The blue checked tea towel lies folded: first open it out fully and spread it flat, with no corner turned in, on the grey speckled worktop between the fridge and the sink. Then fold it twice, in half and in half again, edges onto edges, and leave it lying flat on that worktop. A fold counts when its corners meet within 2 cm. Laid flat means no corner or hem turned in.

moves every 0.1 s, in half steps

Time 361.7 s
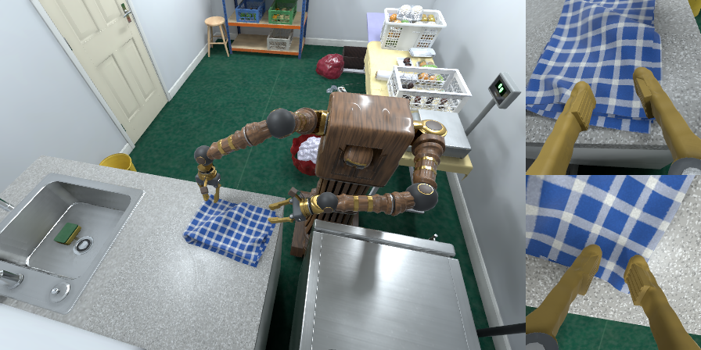C552 R439711380494597475403500523025e511626403 L500704359410544505506500600040e625671359

hold
hold
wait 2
L504498507
hold
hold
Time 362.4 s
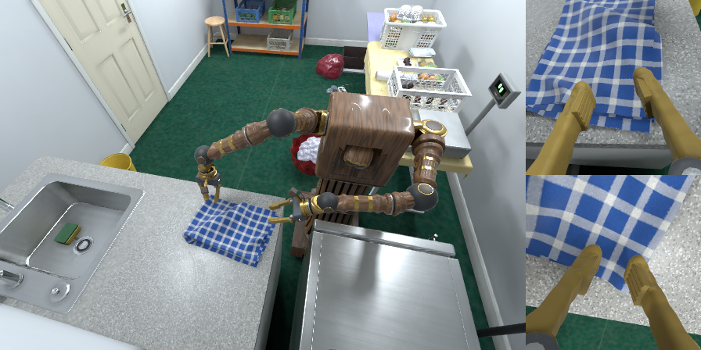C552 R439711380494597475403500523025e511626403 L500704358410544505506500600040e625671359

L505498509
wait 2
R501510504 L483514512
R501522502 L457528515
R499530502 L439542519
R499532502 L437544519
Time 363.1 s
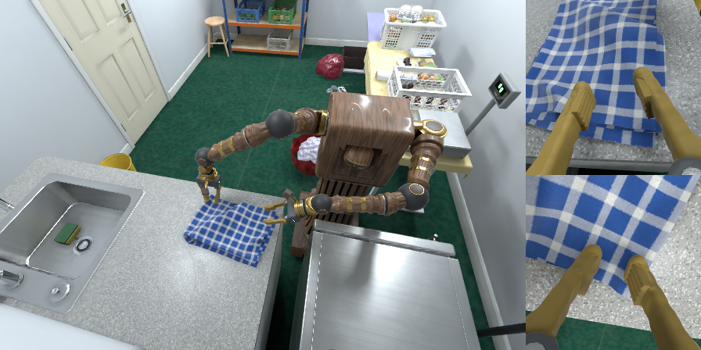C552 R439714380494597475403500523025e510627403 L494708359410544506506500600040e619675363

R499526504 L459540517
R501522504 L481534512
R501518504 L497530509
R501516504 L504528507
R501510504
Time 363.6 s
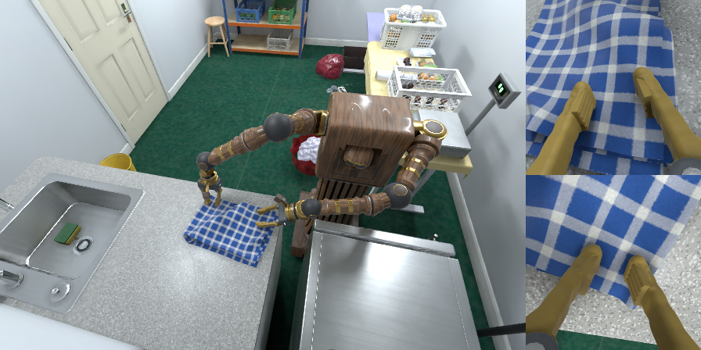C552 R439719380494597475403500523025e509629402 L487716360410544506506500600040e612682368

L507508508
L507504508
hold
hold
L512502507
L518502505
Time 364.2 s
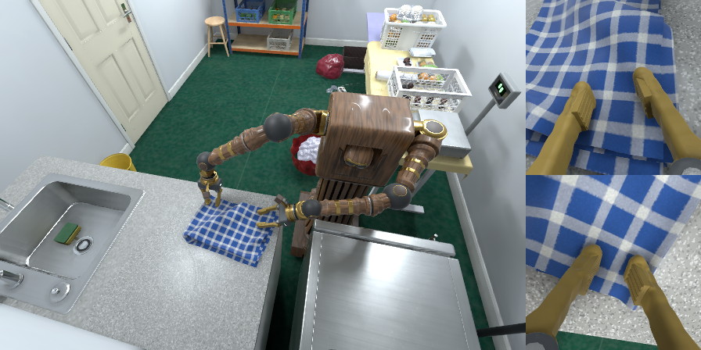C552 R439719380494597475403500523025e509629402 L488717360410543505506499600040e612683368

L522500504
L525500501
L527500500
L527500500
hold
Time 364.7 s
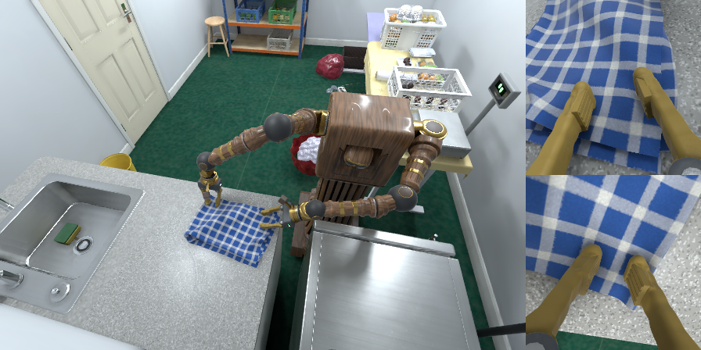C552 R439719380494597475403500523025e509629402 L491717359410543505506499600040e616682365

L514502504
hold
hold
L510478505
L514456504498500499520
L525438494498500499500
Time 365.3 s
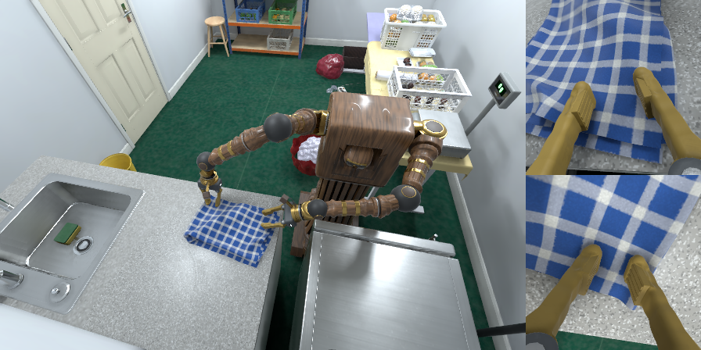C552 R439720380494597475403500523025e509629402 L493715358410544505506500600040e617680364

L537432484498500499540
L546434473
L548438473
L535456483
L519476494
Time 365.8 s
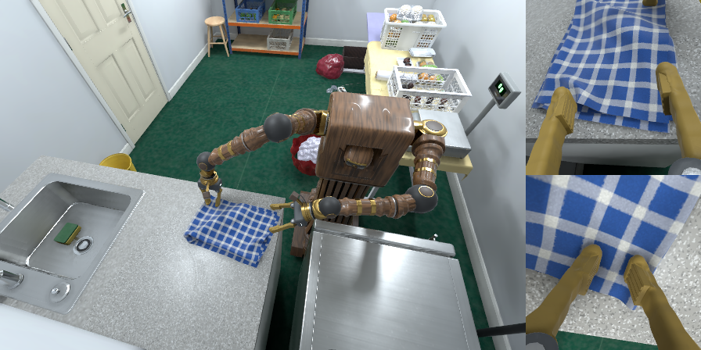C552 R439719380494597475403500523025e509629402 L501702352410544505506500600080e625673359

hold
hold
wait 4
L502500506
hold
hold
